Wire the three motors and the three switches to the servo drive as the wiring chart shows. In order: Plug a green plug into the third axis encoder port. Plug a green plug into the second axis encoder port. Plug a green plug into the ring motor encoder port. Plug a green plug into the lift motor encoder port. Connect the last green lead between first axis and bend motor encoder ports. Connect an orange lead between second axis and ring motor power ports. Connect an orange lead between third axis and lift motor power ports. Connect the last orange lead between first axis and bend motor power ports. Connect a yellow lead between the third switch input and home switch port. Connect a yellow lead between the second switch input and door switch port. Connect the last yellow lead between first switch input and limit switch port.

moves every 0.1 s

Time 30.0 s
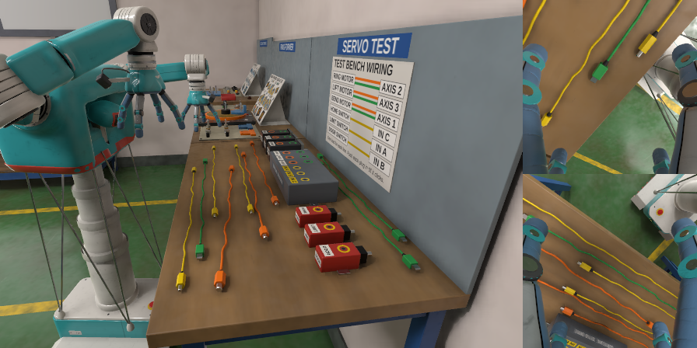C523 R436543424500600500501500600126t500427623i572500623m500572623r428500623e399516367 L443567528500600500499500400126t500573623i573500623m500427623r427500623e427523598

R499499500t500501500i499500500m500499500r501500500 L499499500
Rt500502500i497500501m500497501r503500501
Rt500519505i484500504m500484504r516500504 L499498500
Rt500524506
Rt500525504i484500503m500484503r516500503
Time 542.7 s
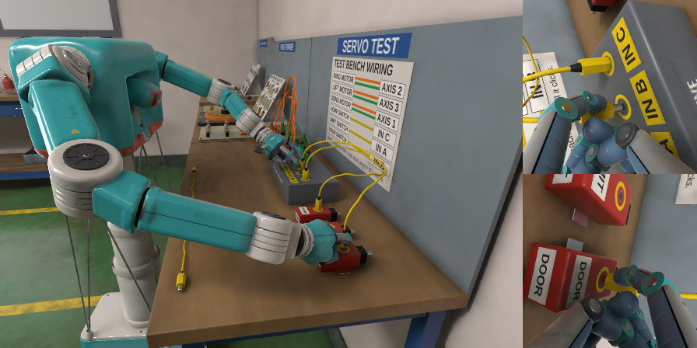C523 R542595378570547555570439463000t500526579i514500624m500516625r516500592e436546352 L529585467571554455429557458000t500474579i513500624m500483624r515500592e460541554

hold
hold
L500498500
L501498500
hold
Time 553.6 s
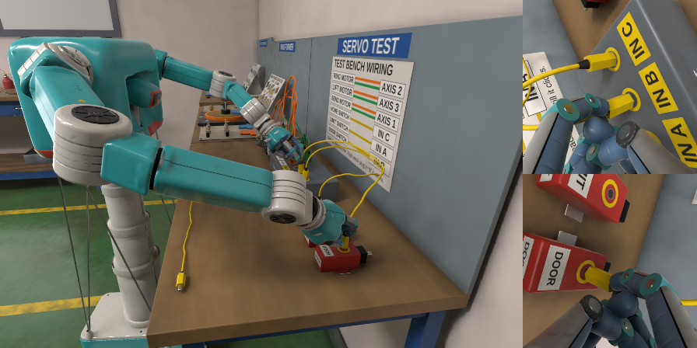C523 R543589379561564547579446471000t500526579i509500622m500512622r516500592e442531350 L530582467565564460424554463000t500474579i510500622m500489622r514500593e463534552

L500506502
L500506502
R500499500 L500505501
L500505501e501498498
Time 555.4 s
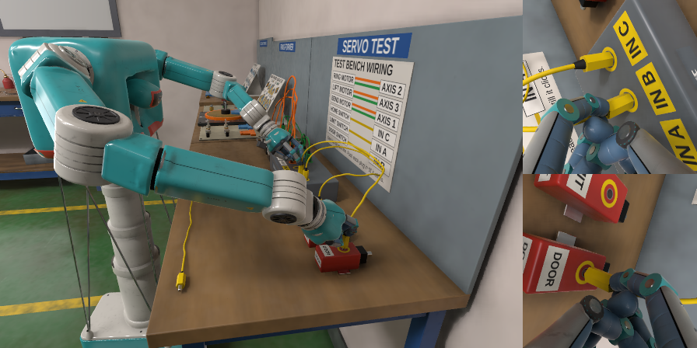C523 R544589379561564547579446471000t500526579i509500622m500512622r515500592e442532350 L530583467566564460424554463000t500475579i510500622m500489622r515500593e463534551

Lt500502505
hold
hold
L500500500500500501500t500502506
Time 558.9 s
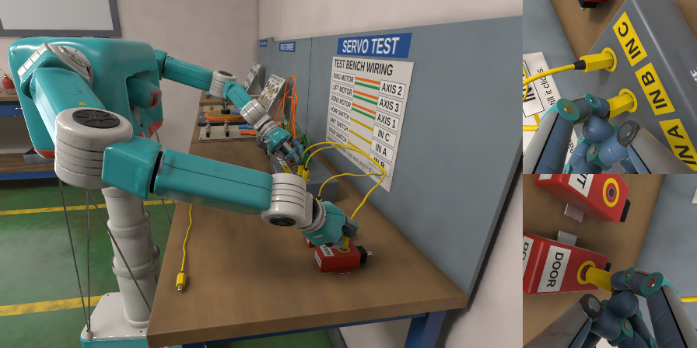C523 R544589379561563547579445471000t500525578i510500622m500511622r516500592e442533350 L530583467565565460424554463000t500475579i510500622m500489622r515500593e463534551

R498502499
R498502498500500501500
hold
R499503499
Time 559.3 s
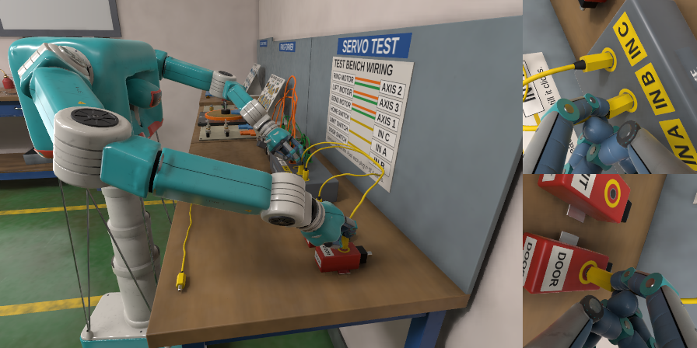C523 R543589379561564547579446471000t500525578i510500623m500511622r515500592e442532350 L530583467565565460424554463000t500475579i510500622m500489622r515500593e463534551

hold
R499504499
hold
R498505500
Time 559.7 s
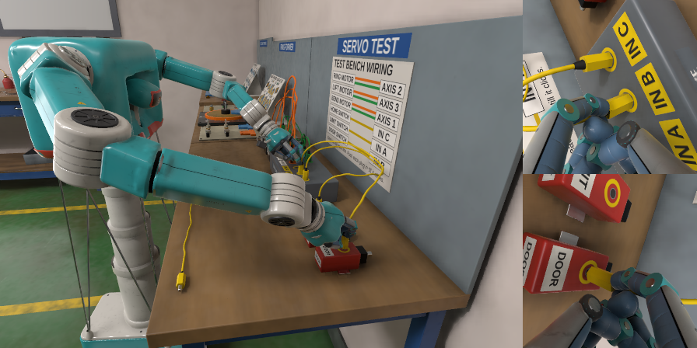C523 R543589379561563547579446471000t500525578i510500623m500511622r516500592e442533350 L530583467565565460424554463000t500475579i510500622m500489622r515500593e463534551

R498506500
R498506499
R499507499
R499507499
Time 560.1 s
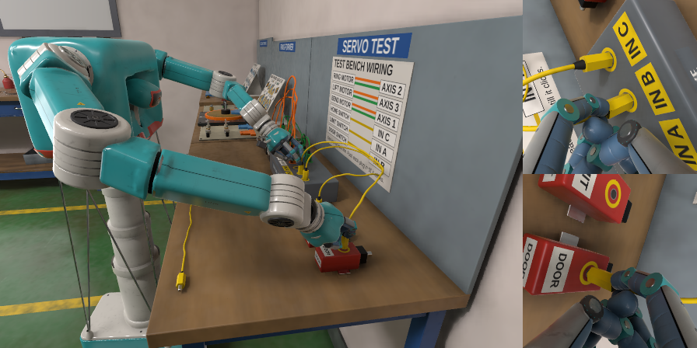C523 R543590379562563547578445471000t500525578i510500623m500511622r515500592e442533350 L530583467565565460424554463000t500475579i510500622m500489622r515500592e463534551

R499508499
R498509499
R499508499
R499507499
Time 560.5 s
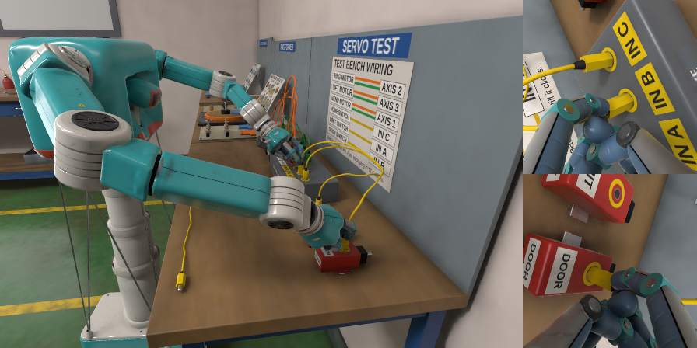C523 R543591378561563547579446471000t500525578i511500623m500511622r515500592e442534350 L530583467565565460424554463000t500475579i510500622m500489622r515500593e463534551

hold
R499508500
hold
R499509500
R499510500
R499511500
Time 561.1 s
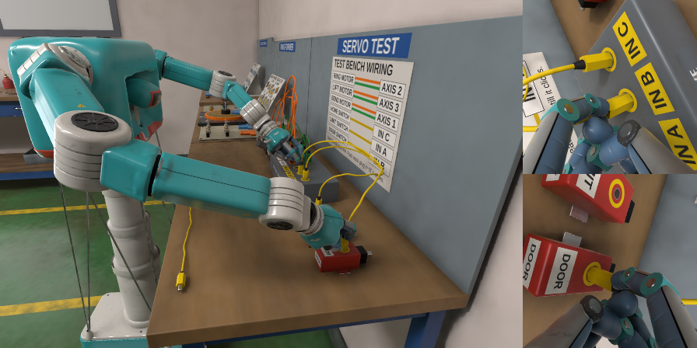C523 R543591378562563547578445470000t500525578i511500623m500511622r515500592e442534350 L529583467565565460424554463000t500475579i510500622m500489622r515500592e463534551

hold
R499512500
R499513500
R499514500
R501500499500500500500
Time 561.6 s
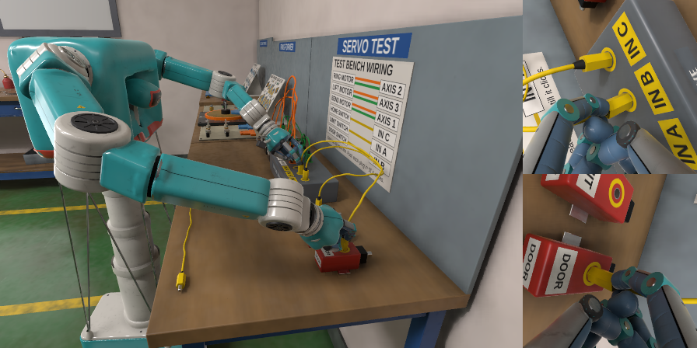C523 R543591378562562547578445470000t500525578i511500623m500511622r516500592e442535351 L529583467565565460424554463000t500475579i510500622m500489622r515500593e463534551

R500500500499500501500
hold
hold
hold
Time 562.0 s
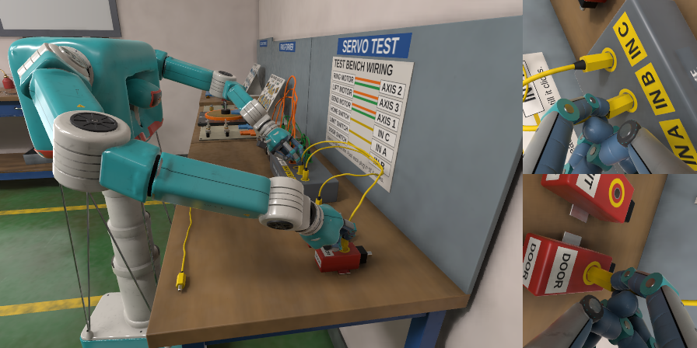C523 R543591378562563547578445470000t500525578i510500623m500511622r515500592e441534350 L530583467565565460424554463000t500475579i510500622m500489622r515500593e463534551

hold
hold
hold
R499501501499500501500 Li501500499m500500499
Li506500500m500494500
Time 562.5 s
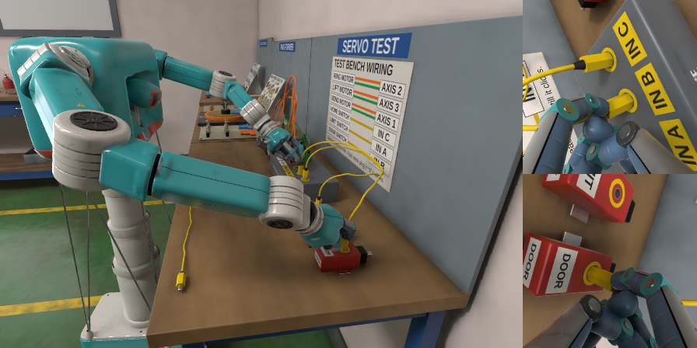C523 R543591378562564547578445471000t500525578i510500623m500511622r515500592e441534350 L530583467565565460424554463000t500475579i511500622m500488622r515500593e463534551

Lr504500491
Li506500499m500494499
Li506500499m500494499
Li508500501m500491501
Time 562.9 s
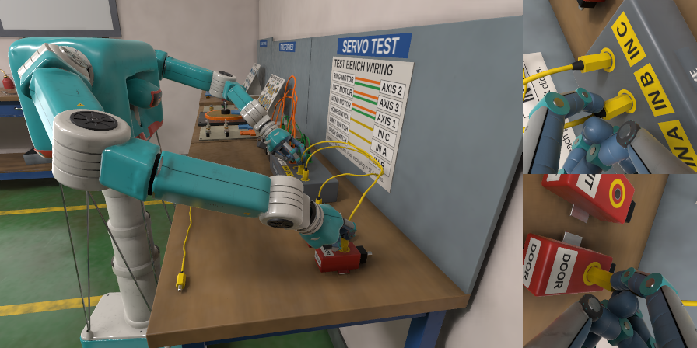C523 R543591378562564547578445471000t500525578i510500623m500511622r515500592e441533350 L530584467565565460424553463000t500474579i518500621m500481621r515500593e463534551

Li509500502m500493502
Li506500502
hold
hold
Ri506500499m500506499
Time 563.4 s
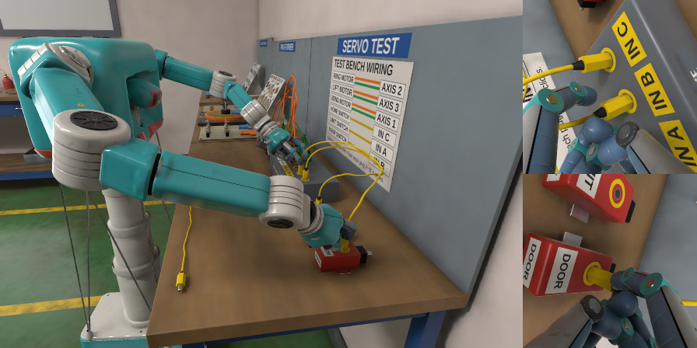C523 R543591378562564547578445471000t500525578i510500623m500511622r515500592e441533350 L530584467565565460424553463000t500475579i524500623m500475623r515500593e463534551

Ri506500500
Ri506500500m500506500
Ri506500500m500507500
Ri506500499m500508500
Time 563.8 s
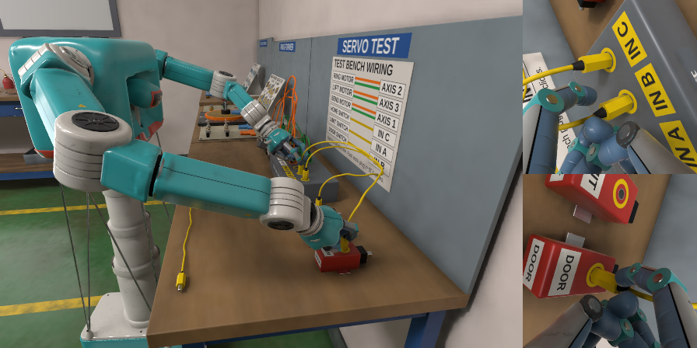C523 R543592378561564546579446471000t500526579i516500622m500517622r516500592e442534350 L530584467565565460424553463000t500474579i524500623m500475623r515500593e463534551

Ri508500500m500507501
Ri507500501
Ri505500502
Rm500501501
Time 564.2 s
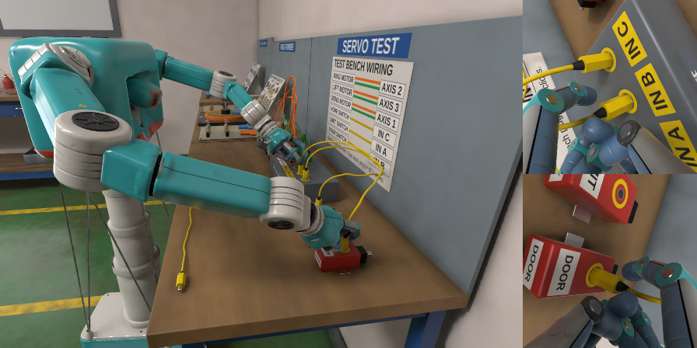C523 R543592379561564546579446471000t500526578i524500623m500524622r515500592e442534350 L530584467565565460424553463000t500475579i524500623m500475623r515500593e463534551

hold
hold
R493494495 L493495504
R487490490 L486490508
R479484485499499501500 L479484512
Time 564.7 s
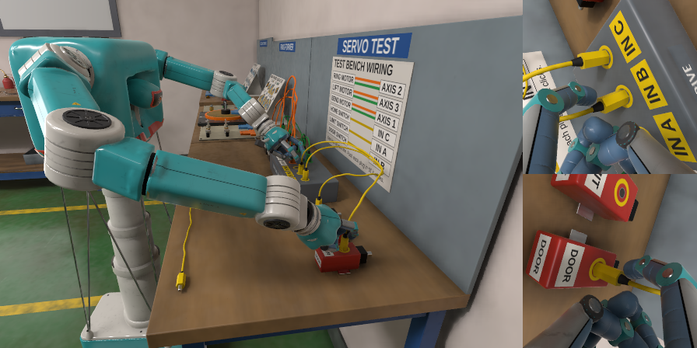C523 R541590376561564546579446471000t500526578i525500623m500525623r516500592e439532348 L527582469565565460424553463000t500474579i525500623m500475623r515500593e463533555

R475481483498498501500 L475480514502501501500
R475475481494496502500 L475476515506503504500
R477473480489494505500 L476473514510505507500e505466514
R481473482486493506500 L477474513512506508500
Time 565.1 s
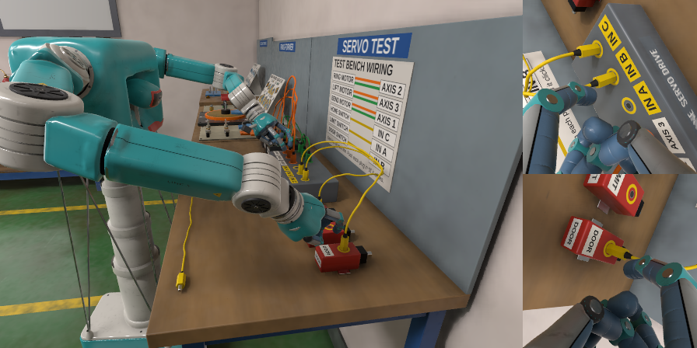C523 R530580368556571543582447481000t500526578i525500623m500525623r515500592e431521341 L516572475559572463420552471000t500474579i525500623m500475623r515500593e464525563

R482478486486492506500 L479479513513506508500
R479486491486492506500 L477487513514506509500
R477491494486493507500 L475492513513506509500
R476495497485493507500 L474495512513506509500
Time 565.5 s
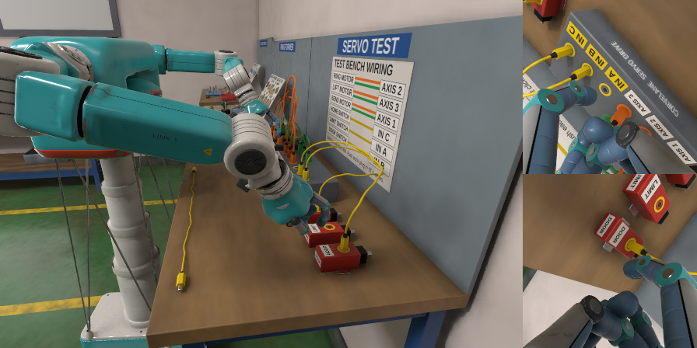C523 R521574363544584532588453502000t500526578i525500623m500525623r516500592e428511338 L506567481546585474411545488000t500474579i525500623m500475623r515500593e464514565

R477497499485492506500 L474498512513506509500
R477498499486492506500 L474500512513506509500
R477497499486492506500 L474500511513506509500e501487495
R477498500486492506500 L475500511513506508500
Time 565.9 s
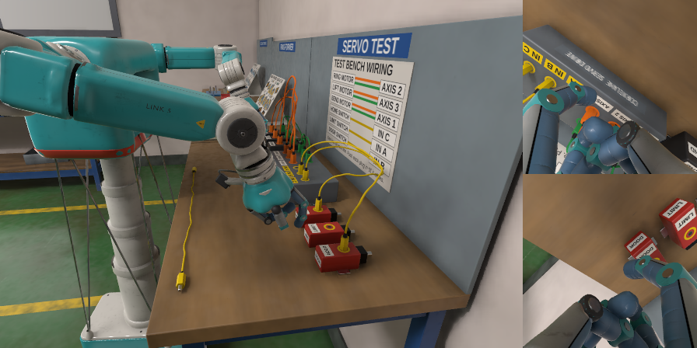C523 R511574362534593517590463522000t500526578i525500623m500525623r516500592e424505338 L494568486532594488406533505000t500474579i525500623m500475623r515500593e465508564

R478498500486492506500 L475500510513506508500
R478499501486492506500 L475502510513506509500
R479498501486492506500 L476503509513506509500
R480498501485492506500 L475503509513507508500
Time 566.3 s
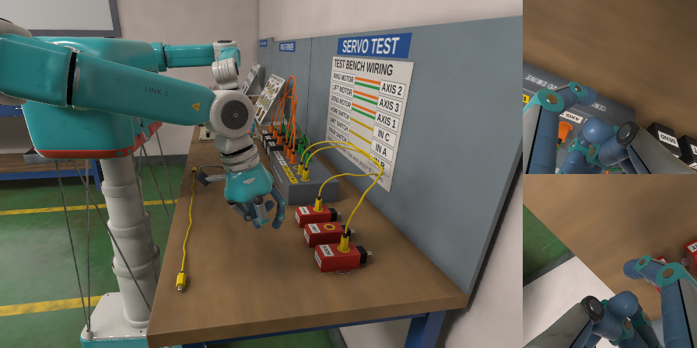C523 R501574362525597499589478540000t500526578i525500623m500525623r515500592e423502337 L483569491519598504404518519000t500475579i525500623m500475623r515500593e465505560

R480499501486492506500 L475502510512507508500
R479500502486492506500 L474503510512506508500
R478500503486492506500 L473504509513506508500
R477499502486493506500 L473504509513506509500
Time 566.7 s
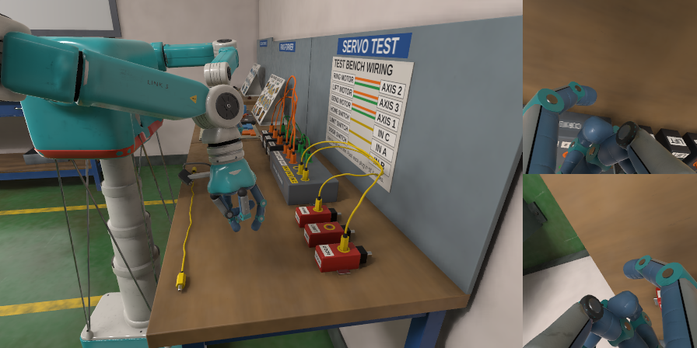C523 R492575362517597481584496553000t500526578i525500623m500525623r516500592e423501337 L472571496509597521405502531000t500474579i525500623m500475623r515500593e466505556

R476498501485493506500e502496501 L472505510513506509500
R476498501485492506500 L471505511513506508500
R476499502486492506500 L471505511513506508500
R475502502486493506500 L470506511513506508500e500500482
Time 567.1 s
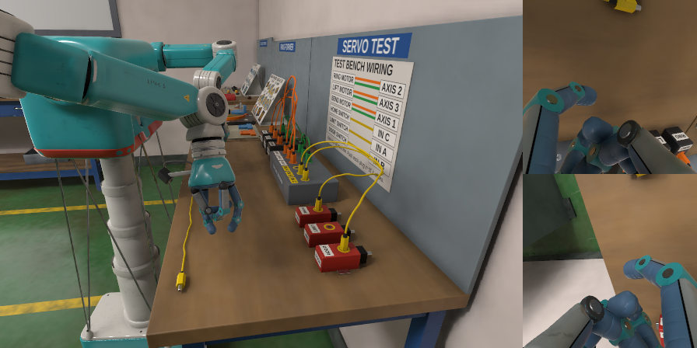C523 R482575362513591461577516562000t500526578i525500623m500525623r515500592e424501338 L459574501499592539409483538000t500474579i525500623m500475623r515500593e466507550

R474504501485494506500 L469508512514505509500e500493479
R474508500485493506500 L469510512513505509500
R473513500485493506500 L468514511513506508500e498504476
R473522501486493506500 L468522512512506508500
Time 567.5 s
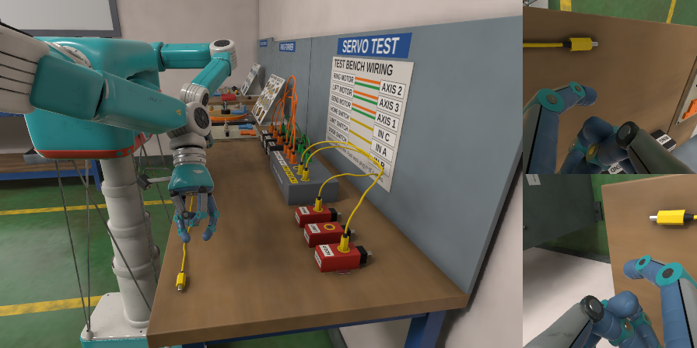C523 R470579362510581442568536564000t500526578i525500623m500525623r516500592e426505338 L445579507492581558416463540000t500474579i525500623m500475623r515500593e466507540

R475528500487493505500e513523504 L471527512511505508500t500502506e496517476
R483533500492495503500 L480531508508503505500
R492534501496498502500 L491533503503502502500t500502506
R497529501 L498528500
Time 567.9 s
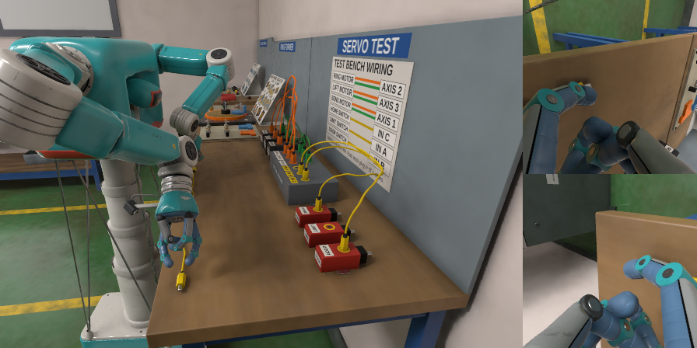C523 R463593361511573433561548563000t500526578i525500623m500525623r516500591e431516340 L436593510489573567422452540000t500474579i525500623m500475623r515500593e464516532

R499520501 L500520500500500500500
R499509500 L499510500
hold
hold
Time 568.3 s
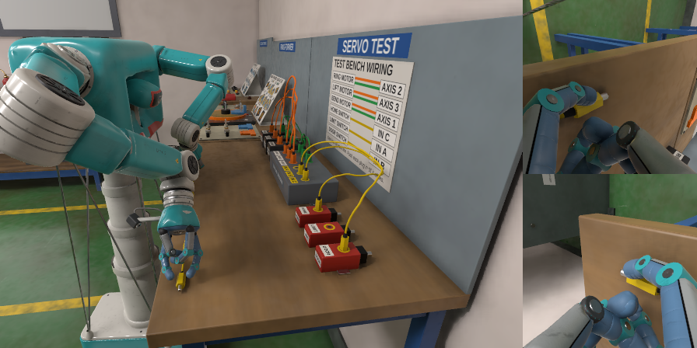C523 R463599361510573433561549562000t500526578i525500623m500525623r516500592e433520341 L436599510489573567422452540000t500474579i525500623m500475623r515500593e463520531

L500498500
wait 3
R499499502 L500500501
R498501504500499499500 L500501502
R498501505 L500501502
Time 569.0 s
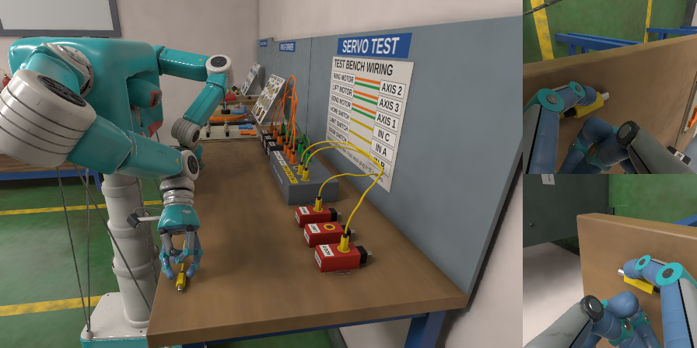C523 R462599362511573433561548563000t500526578i525500623m500525623r515500592e433521342 L437600510489573567422452540000t500474579i525500623m500475623r515500593e463520531

R499502503 L500502501
R499503501500499500500 L499503501
R499504500 L499503501
R499504500 L499503500
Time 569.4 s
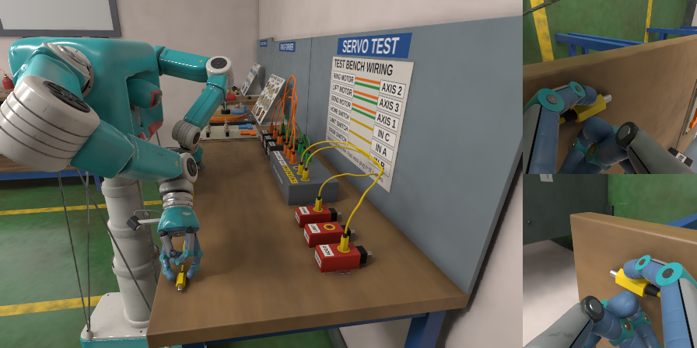C523 R462601363512573433560548564000t500526578i525500623m500525623r516500592e433523342 L437601511489573567422452540000t500474579i525500623m500475623r515500593e463521531

R499502500 L499502500
R499501500
L500499500
R499500500 L500500500
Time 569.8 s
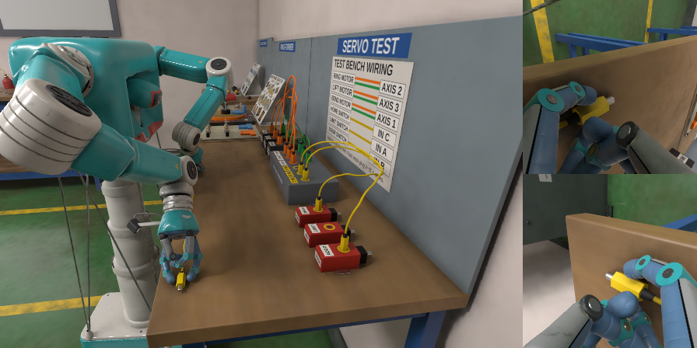C523 R462603363512573433560548564000t500526578i525500623m500525623r516500591e434523342 L437602511489573567422452540000t500474579i525500623m500475623r515500593e463522531

hold
R500500500
L499499499
R499499501 L499500500
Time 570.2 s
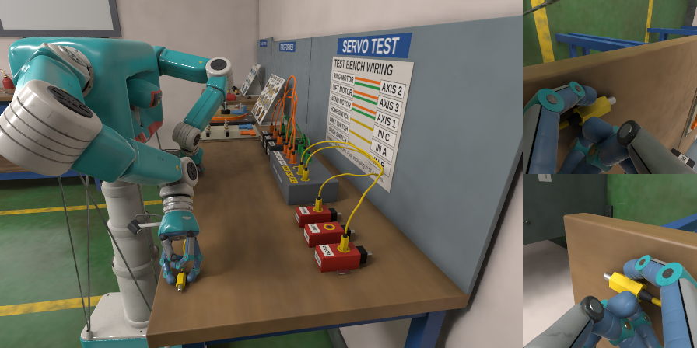C523 R462603363512573433560548564000t500526578i525500623m500525623r515500592e434524342 L437603511489573567422452540000t500474579i525500623m500475623r515500592e463523531

R499499500
R499499500 L500500500
R499500500
L499499500
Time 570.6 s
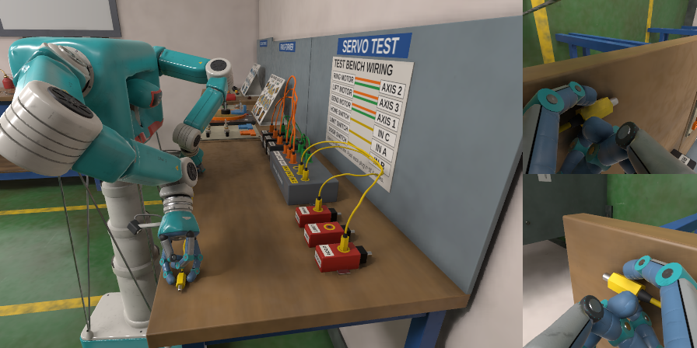C523 R462603363512573433560548564000t500526578i524500623m500524623r516500592e434524343 L437603511489573567422452540000t500474579i525500623m500475623r515500593e463523531

R499499500 L499499500
Rm500501500
Ri502500500m500502500
Li501500501m500499501
Ri504500501m500503501 Li502500501
Li503500501
Ri494500501m500494501 Lm500499502
Li504500501
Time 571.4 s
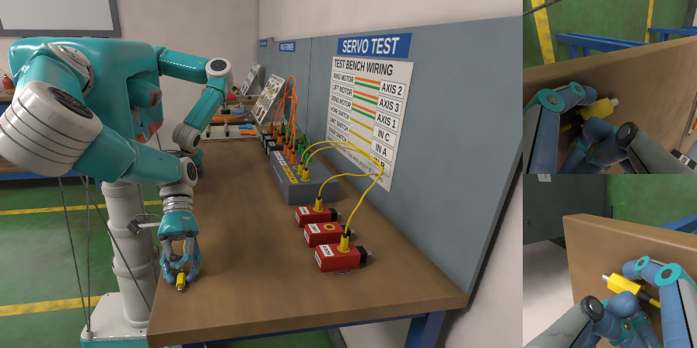C523 R462603363512573433560548564000t500526578i523500624m500523624r516500592e434524342 L437603511489573567422452540000t500474579i525500623m500476624r515500593e463523531

Lm500498501
Lm500497500
Ri497500500m500497500 Lm500496499
Ri496500500m500496500 Lm500495498
hold
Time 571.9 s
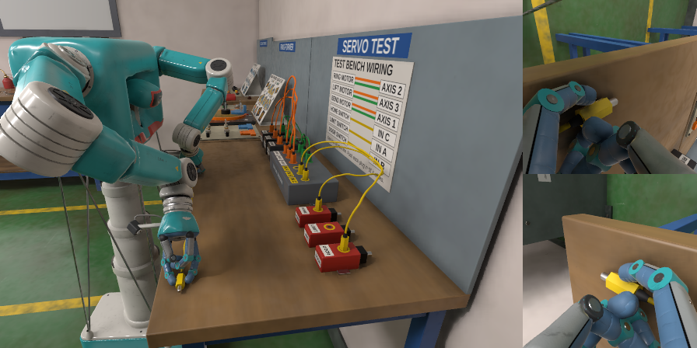C523 R462604363512573433560548564000t500526578i520500625m500520625r516500592e434524343 L437603511489573567422452540000t500474579i525500623m500474622r515500593e463523531

R500498500
hold
hold
hold
Ri492500498m500492498
Ri489500497m500489497
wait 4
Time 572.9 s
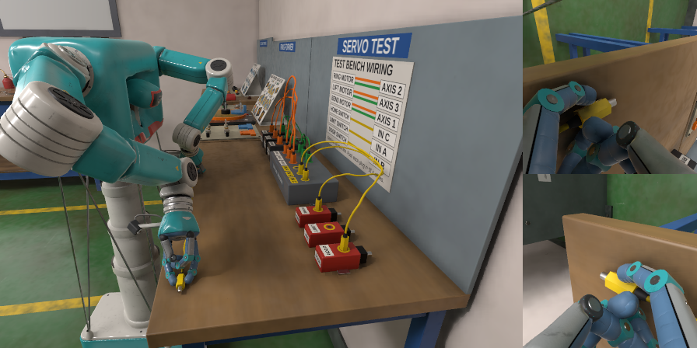C523 R462604363512573433560548564000t500526578i518500626m500518626r516500592e434524343 L437603511489573567422452540000t500474579i525500623m500472622r515500593e463523531

Rt500498507
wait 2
Li494500501m500506502
hold
Lm500505501
Lm500504500
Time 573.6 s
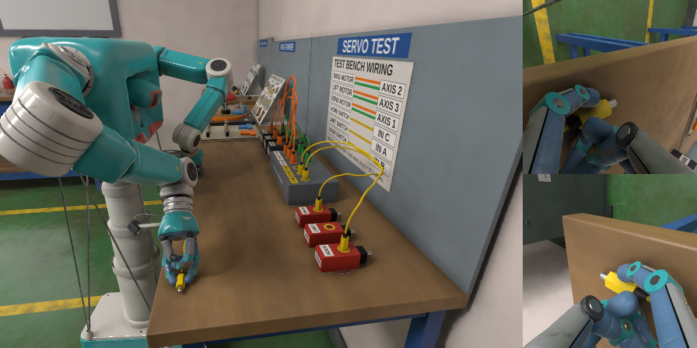C523 R462604363512573433560548564000t500526579i518500626m500518626r516500592e434524343 L437604511489573567422452540000t500474579i520500624m500477623r515500593e463523531

Li498500500m500502500
hold
Li498500500m500502500
Li497500500m500504500
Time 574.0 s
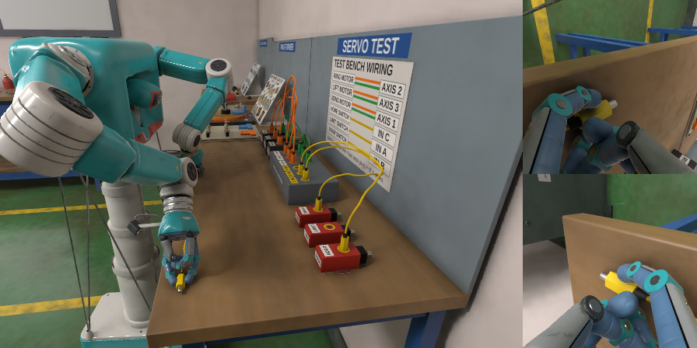C523 R462604363512573433560548564000t500526578i518500626m500518626r515500592e434524343 L437604511489573567422452540000t500474579i519500625m500478624r515500592e463523531

Li496500500
Li496500500
Li495500500
hold
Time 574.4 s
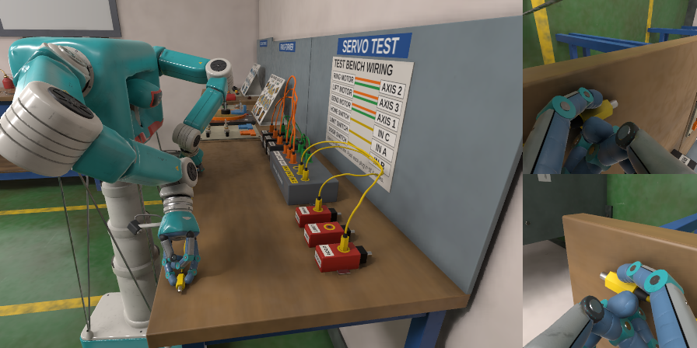C523 R462604363512573433560548564000t500526578i518500626m500519626r516500592e434524343 L437604511489573567422452540000t500474579i518500626m500479624r515500593e463523531

Li491500497m500508499
Li486500494m500509499
Lm500509498
Li489500495
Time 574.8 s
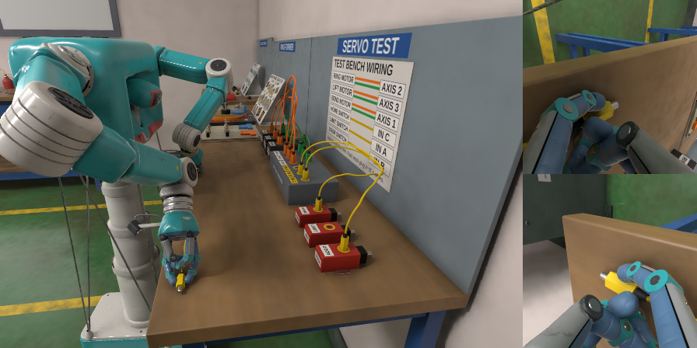C523 R462604363512573433560548564000t500526579i518500626m500519626r516500591e434524343 L437603511489573567422452540000t500474579i514500625m500479626r515500593e463523531

Li491499496m500510497
Li494499498
Li495499498m501512496
Li495498498
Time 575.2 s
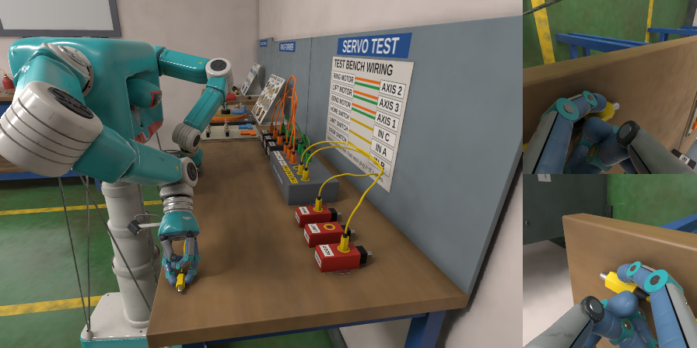C523 R462604363512573433560548564000t500526578i518500626m500519626r515500592e434524343 L437603511489573567422452540000t500474579i514500625m500479626r515500593e463523531

hold
hold
R500496500 L500496501499499500500
R500493500 L500494501498499500500
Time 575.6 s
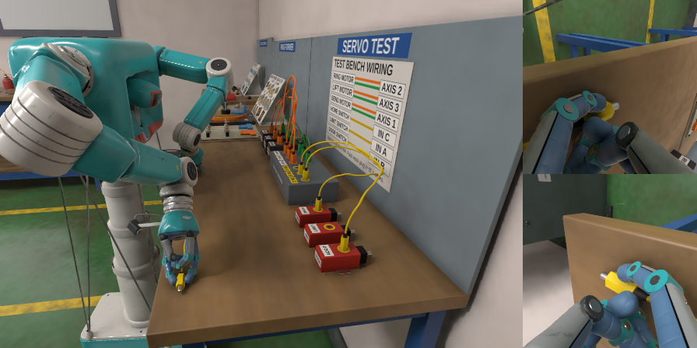C523 R462603363512573433560548564000t500526579i518500626m500519626r516500592e434524342 L437603511489574566421452540000t500474579i514500625m500479626r515500593e463523532

R501490501501501500500 L500491500497499500500
R501488501 L501488500496499500500
R502487502501500500500 L501487500495499500500
R502488502501500500500 L501488499496499499500
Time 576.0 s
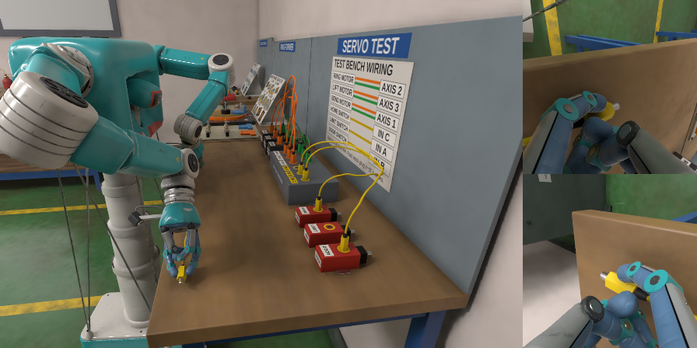C523 R463598364512574434561547564000t500526578i518500626m500519626r515500592e433521342 L438599511488578561421455542000t500474579i514500625m500479626r515500592e465519535

R501490501 L501491499497500499500
R500492501501500500500 L500494499497500500500
L500496500
hold
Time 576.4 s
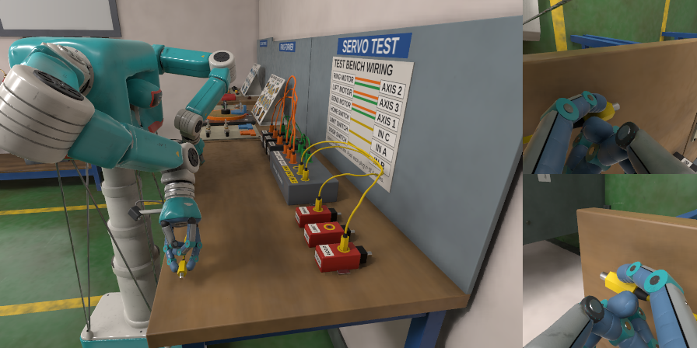C523 R463596365511575435561546564000t500526579i518500626m500519626r516500592e433519341 L438597510488580559421457543000t500474579i514500625m500479626r515500593e465517538

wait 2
L499498500
hold
R501495500501501500500 L500495499499499500500
R503489501502501501500 L502490498498498499500
